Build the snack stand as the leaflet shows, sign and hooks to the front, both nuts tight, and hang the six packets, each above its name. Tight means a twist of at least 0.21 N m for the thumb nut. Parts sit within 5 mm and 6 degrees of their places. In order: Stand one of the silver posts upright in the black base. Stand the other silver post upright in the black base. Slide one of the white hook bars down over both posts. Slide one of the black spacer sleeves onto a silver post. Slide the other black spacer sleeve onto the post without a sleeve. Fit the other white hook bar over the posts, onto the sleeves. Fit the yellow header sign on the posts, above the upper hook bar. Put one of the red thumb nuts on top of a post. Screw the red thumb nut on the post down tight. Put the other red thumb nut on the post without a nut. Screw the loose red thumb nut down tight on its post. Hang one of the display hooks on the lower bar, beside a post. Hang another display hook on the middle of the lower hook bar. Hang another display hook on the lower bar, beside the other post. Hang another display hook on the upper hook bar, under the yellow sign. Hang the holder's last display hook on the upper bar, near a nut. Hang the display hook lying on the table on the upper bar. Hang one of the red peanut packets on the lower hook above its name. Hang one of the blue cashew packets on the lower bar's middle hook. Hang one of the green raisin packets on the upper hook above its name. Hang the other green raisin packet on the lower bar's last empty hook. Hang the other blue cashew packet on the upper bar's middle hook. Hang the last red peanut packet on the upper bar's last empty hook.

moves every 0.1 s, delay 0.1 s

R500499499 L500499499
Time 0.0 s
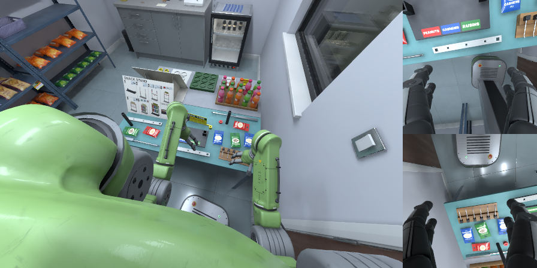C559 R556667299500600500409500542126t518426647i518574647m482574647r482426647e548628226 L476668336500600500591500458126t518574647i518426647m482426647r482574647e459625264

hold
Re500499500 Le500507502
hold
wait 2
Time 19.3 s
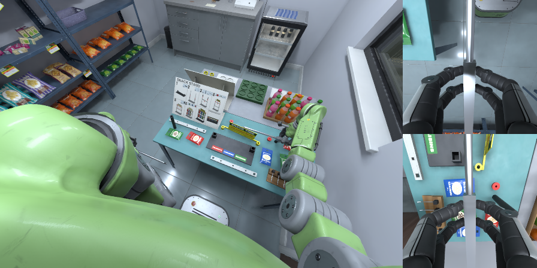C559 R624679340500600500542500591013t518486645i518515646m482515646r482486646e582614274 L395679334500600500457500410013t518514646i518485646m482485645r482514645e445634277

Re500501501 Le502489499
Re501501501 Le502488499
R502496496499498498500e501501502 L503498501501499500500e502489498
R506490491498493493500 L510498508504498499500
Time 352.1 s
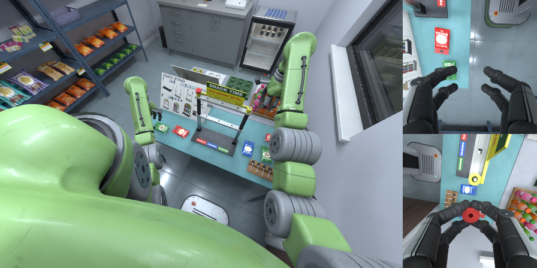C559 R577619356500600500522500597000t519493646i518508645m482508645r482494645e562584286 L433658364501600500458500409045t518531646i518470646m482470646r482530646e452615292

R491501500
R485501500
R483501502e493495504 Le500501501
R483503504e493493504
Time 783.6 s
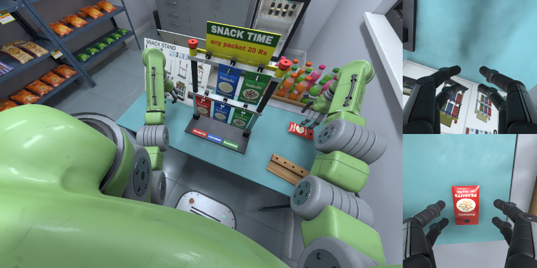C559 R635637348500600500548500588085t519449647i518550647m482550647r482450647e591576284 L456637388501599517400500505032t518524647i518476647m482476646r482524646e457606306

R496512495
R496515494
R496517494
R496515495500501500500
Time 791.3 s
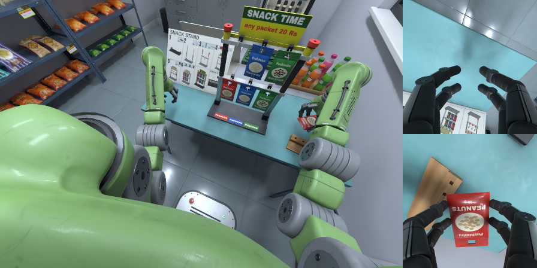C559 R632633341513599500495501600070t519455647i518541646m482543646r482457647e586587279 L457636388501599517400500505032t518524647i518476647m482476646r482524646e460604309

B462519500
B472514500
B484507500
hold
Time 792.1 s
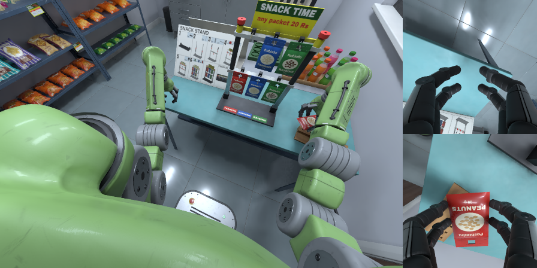C559 R632634341513599500495501600070t519455647i518541646m482543646r482457647e582587276 L456636388501599516400500506032t518524647i518476647m482476646r482524646e456604306

hold
hold
hold
R495496499501497498500
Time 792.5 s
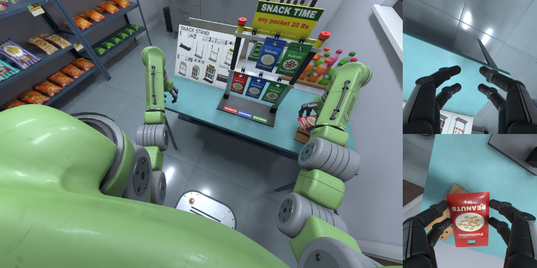C559 R632633341513599500495501600070t519455647i518541646m482543646r482457647e583587277 L457636388501599517400500505032t518524647i518476647m482476646r482524646e457604306

R488491498502494495500
R481488495503490493500
R476486494503488491500
R475486494503487490500
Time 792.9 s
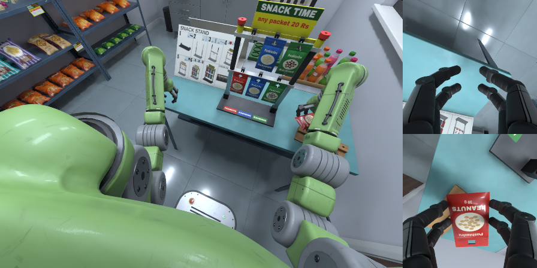C559 R627629340521598505484498599070t519455647i518541646m482543646r482457647e578591273 L456636388501599517400500505032t518524647i518476647m482476646r482524646e457604306

R475486496503487490500 L500499499
R475486496503487491500
R475486496503487491500
R475486495503488491500
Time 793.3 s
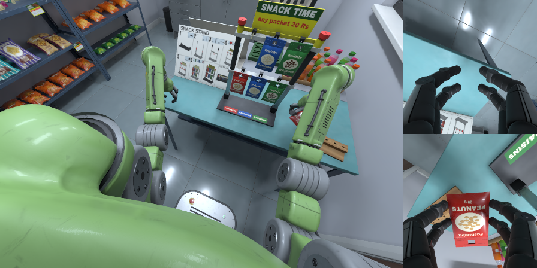C559 R616623339533593515465497594070t519455647i518541646m482543646r482457647e569598267 L457636388501599516400500505032t518524647i518476647m482476646r482524646e457604306

R475485495504488491500
R474485496504487491500
R474486497504488491500
R472486500504489491500
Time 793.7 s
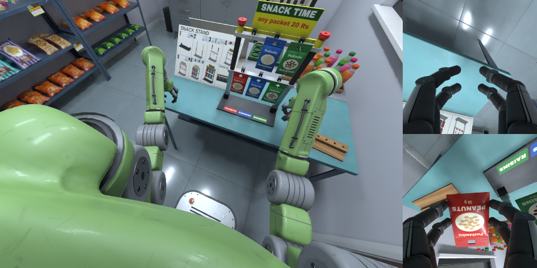C559 R606617339542587527448499585070t519455647i518541646m482543646r482457647e561605261 L457636388501599516400500505032t518524647i518476647m482476646r482524646e457604306

R470486503506490492500
R469486506507490492500
R470486508507490493500
R470486508507491493500
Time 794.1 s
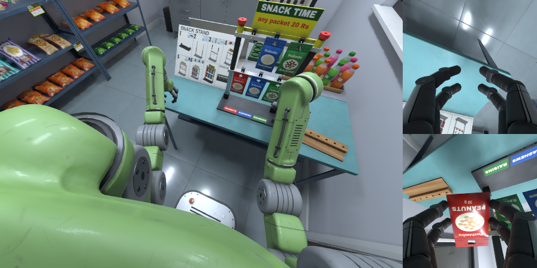C559 R593611342547578541435499576070t519455647i518541646m482543646r482457647e554609256 L457636388501599517400500505032t518524647i518476647m482476646r482524646e457604306

R470486508508491493500
R469486508508491493500
R468486509508491493500
R468487510508491493500
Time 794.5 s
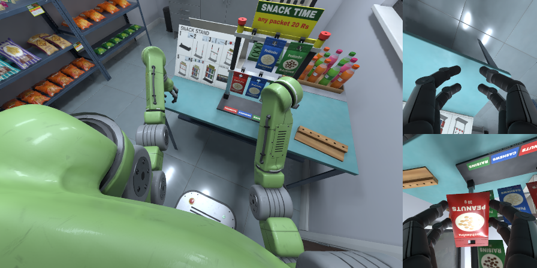C559 R580605346549568555426499567070t519455647i518541646m482543646r482457647e549613254 L457636388501599517400500505032t518524647i518476647m482476646r482524646e457604306

R469487511508491494500
R470487512508491494500
R471487513508492494500
R472487514508494495500
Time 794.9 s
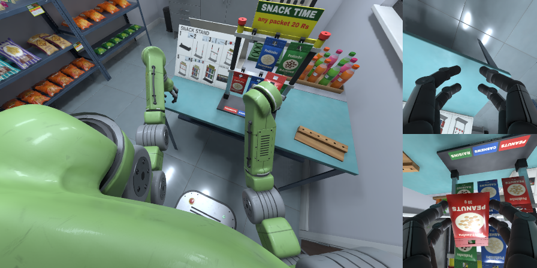C559 R567599352547556568418500557070t519455647i518541646m482543646r482457647e545615253 L457636389501599517400500505032t518524647i518476647m482476646r482524646e458604306

R473488516508495496500
R473489518508495497500
R473490519508496498500
R474490519508496498500
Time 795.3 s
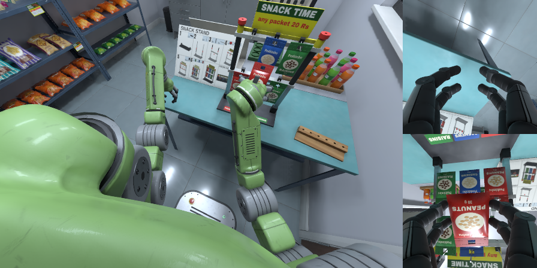C559 R555594361545546577414499551070t519455647i518541646m482543646r482457647e541616255 L457636389501599517400500505032t518524647i518476647m482476646r482524646e458604306

R474491519508496497500
R477492516507496497500
R481493514507497498500
R486494511506498499500
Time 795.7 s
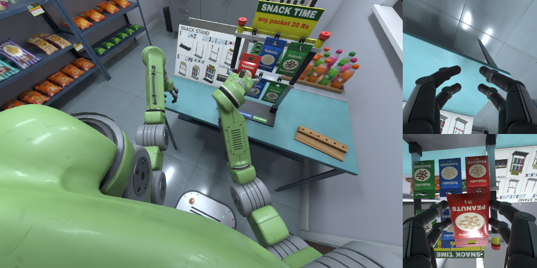C559 R545590369543536583412498547070t519455647i518541646m482543646r482457647e537616258 L457636388501599517400500505032t518524647i518476647m482476646r482524646e458604306

R490496508504498499500
R495497503
R499499500
hold
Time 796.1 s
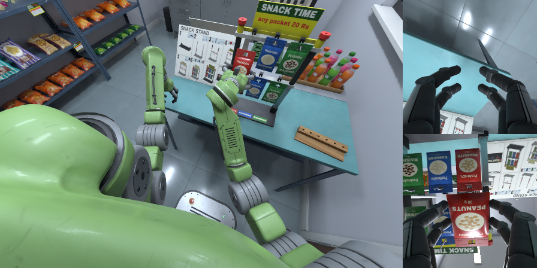C559 R541589373542532585411497545070t519455647i518541646m482543646r482457647e535615260 L457636388501599517400500505032t518524647i518476647m482476646r482524646e458604306

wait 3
R501499498
R502499498
hold
R501499499
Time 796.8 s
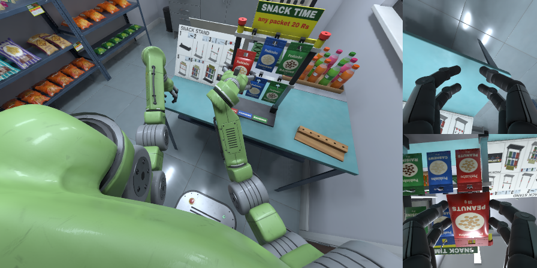C559 R542589373541532585411497545070t519455647i518541646m482543646r482457647e535616260 L457636388501599517400500505032t518524647i518476647m482476646r482524646e458604306

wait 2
R500496499e501494499
R501492500
R500489500
R500488501
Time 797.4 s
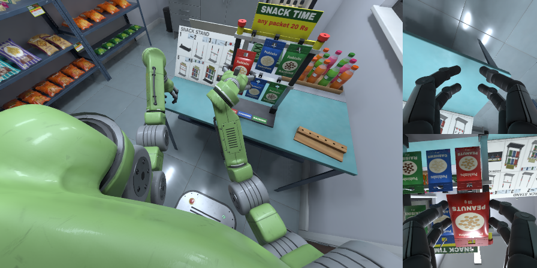C559 R542589373541531585411497545070t519455647i518541646m482543646r482457647e535615260 L457637388501599517400500506032t518524647i518476647m482476646r482524646e458605306

R500485501
R501486501
R501487502
R501489504
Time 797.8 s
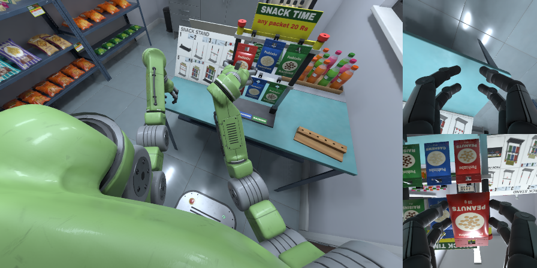C559 R542584374541532585411497545070t519455647i518541646m482543646r482457647e534612262 L457637388501599517400500506032t518524647i518476647m482476646r482524646e458605306

R502491505
R503493505
R502495503
R502496501
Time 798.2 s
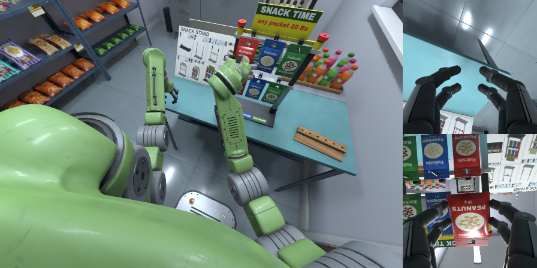C559 R542580376542532585411497545070t519455647i518541646m482543646r482457647e534609265 L457637388501599517400500506032t518524647i518476647m482476646r482524646e458605306

hold
hold
hold
R501499499
R503499500
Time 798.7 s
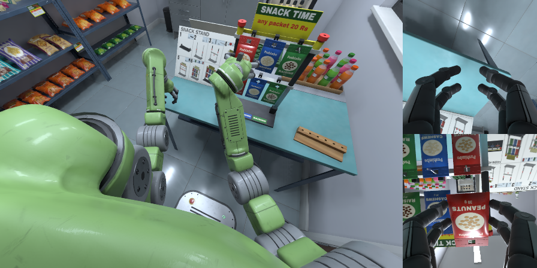C559 R543579377541532585411497545070t519455647i518541646m482543646r482457647e534609266 L457637388501599517400500506032t518524647i518476647m482476646r482524646e458605306

R505499501
R505500502
R504501503
hold
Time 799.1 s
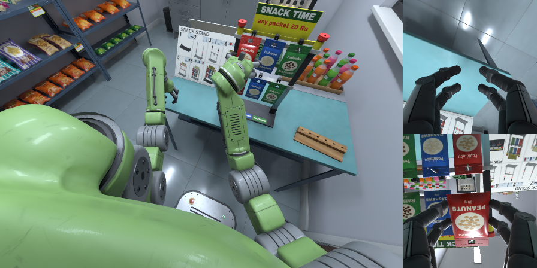C559 R544580378542532585411497545070t519455647i518541646m482543646r482457647e535609267 L457637388501599517400500506032t518524647i518476647m482476646r482524646e458605306

hold
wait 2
R501499499
R502500501
R503502503501500500500
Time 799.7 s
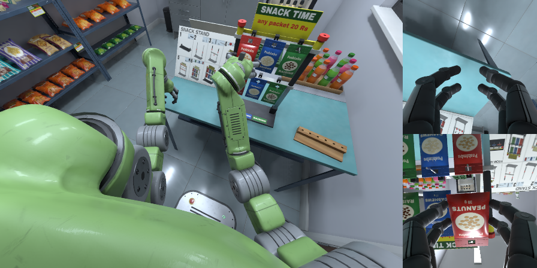C559 R545580379541532585411497545070t519455647i518541646m482543646r482457647e535609267 L457637388501599517400500506032t518524647i518476647m482476646r482524646e458605306

R503502503
R503502503501500500500
R503501503
R503502504501501500500
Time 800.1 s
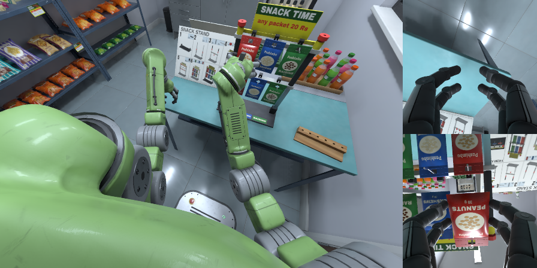C559 R546581381541531586411496545070t519455647i518541646m482543646r482457647e535609267 L457637388501599517400500506032t518524647i518476647m482476646r482524646e458605306

R503501503
R502500501
hold
hold
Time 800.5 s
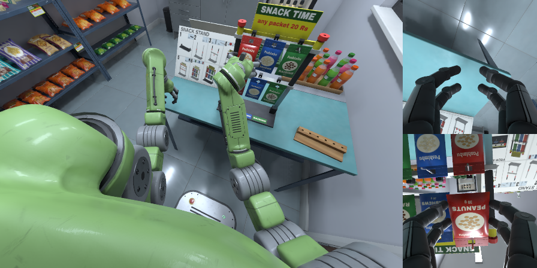C559 R547582382542530585411496545070t519455647i518541646m482543646r482457647e536609268 L457637388501599517400500506032t518524647i518476647m482476646r482524646e458605306

hold
R500499499
R501499501
R502499503501500500500
R502500503501501499500
R502500503
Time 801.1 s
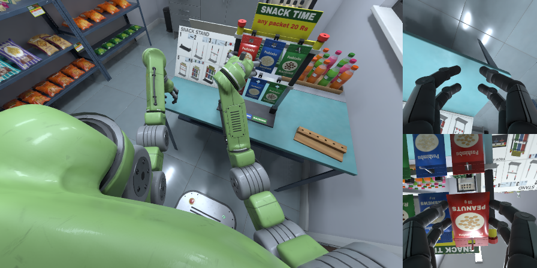C559 R547582383542530586411496545070t519455647i518541646m482543646r482457647e536609269 L457637388501599517400500506032t518524647i518476647m482476646r482524646e458605306

R501500504501501500500
R501500505501501500500
R501500504
R502500504501501499500
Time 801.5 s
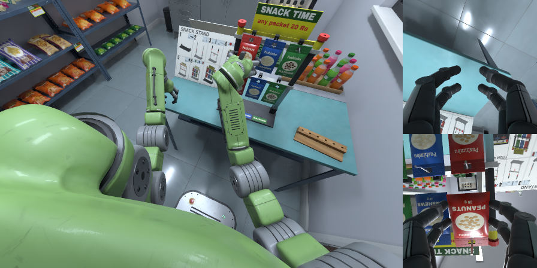C559 R547582386544529585412496547070t519455647i518541646m482543646r482457647e535608270 L457637388501599517400500506032t518524647i518476647m482476646r482524646e458605306

R502500503
R501499501
hold
hold
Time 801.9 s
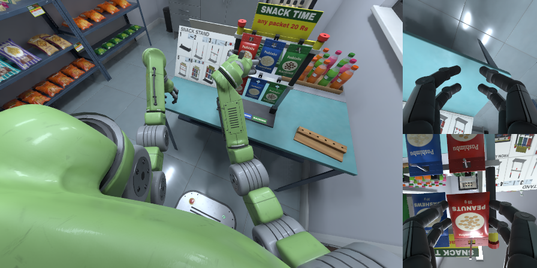C559 R548582387545528585412496548070t519455647i518541646m482543646r482457647e535608271 L457637388501599517400500506032t518524647i518476647m482476646r482524646e458605306

Rt500503500i500495500m500495500r500505500
Rt500501500i500499500m500499500r500501500
Rt500499500i500501500m500501500r500499500
Rt500498500i500502500m500502500r500499500
Rt500498500i500502500m500502500r500498500
Rt500497500i500503500m500503500r500497500
Rt500496500i500507500m500506500r500494500
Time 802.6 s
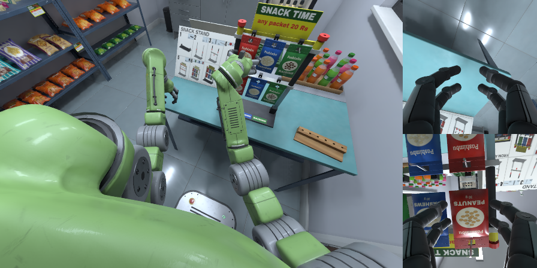C559 R548582387545528585412496548075t519453647i518543646m482545646r482455647e535608271 L457637388501599517400500506032t518524647i518476647m482476646r482524646e458605306

Rt500497500i500507500
hold
hold
hold
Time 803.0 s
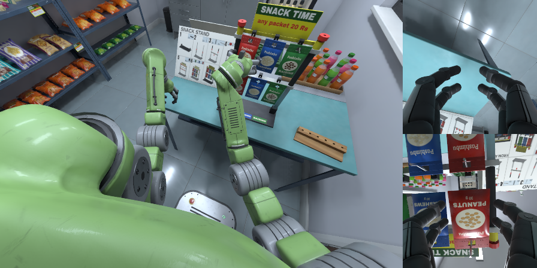C559 R548582387545528585412496548085t519450647i518550647m482550646r482450647e535608271 L457637388501599517400500506032t518524647i518476647m482476646r482524646e458605306

hold
hold
hold
hold
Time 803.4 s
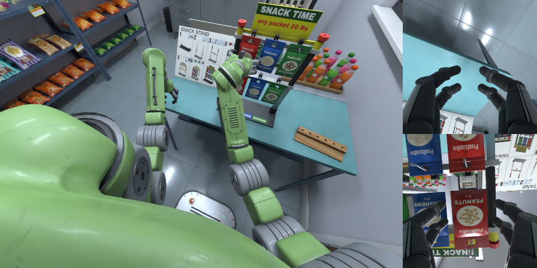C559 R548582387545528585412496548085t519450647i518550647m482550646r482450647e535608271 L457637388501599517400500506032t518524647i518476647m482476646r482524646e458605306

hold
hold
hold
hold
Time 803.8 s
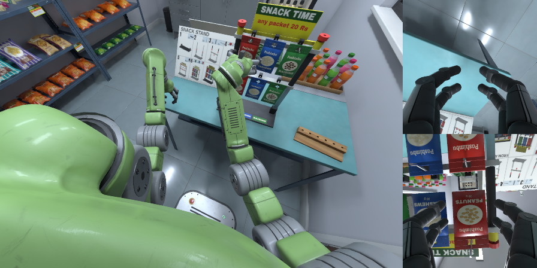C559 R548582387545528585412496548085t519450647i518550647m482550646r482450647e535608271 L457637388501599517400500506032t518524647i518476647m482476646r482524646e458605306

R497499492
R494499484
R492500476
R494502471499500500500
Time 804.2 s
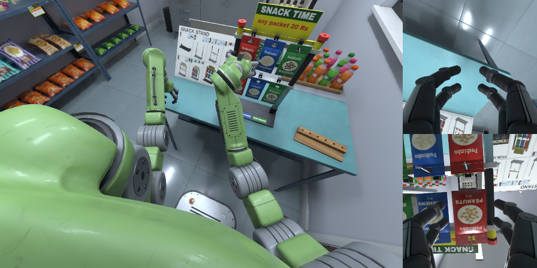C559 R546582383545528585412497547085t519450647i518550647m482550646r482450647e535609269 L457637388501599516400500506032t518524647i518476647m482476646r482524646e458605306

R501503470498500501500e504506479
R508504471497499501500e508506479
R513506472497498500500
R516508472496498500500
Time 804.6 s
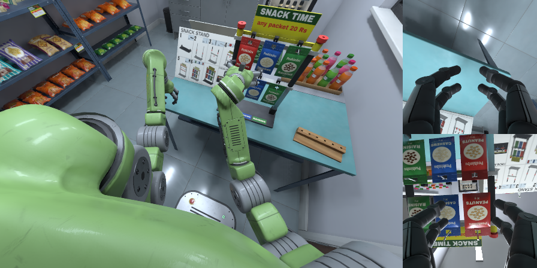C559 R546585371543530585411497546085t519450647i518550646m482550646r482450647e536613261 L457638388501599516400501505032t518524647i518476647m482476646r482524646e458606306

R518507472496498501500
R519507472496499501500
R517507474496499500500
R514507477497499500500
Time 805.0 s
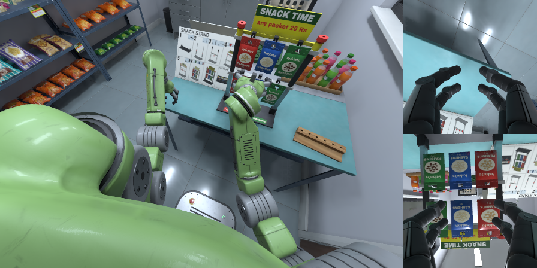C559 R553589360540535584410499544085t519450647i518550647m482550646r482450647e540618251 L457638388501599516400501506032t518524647i518476647m482476646r482524646e458606306

R511505482498499500500
R509503487498499500500
R505501493
hold
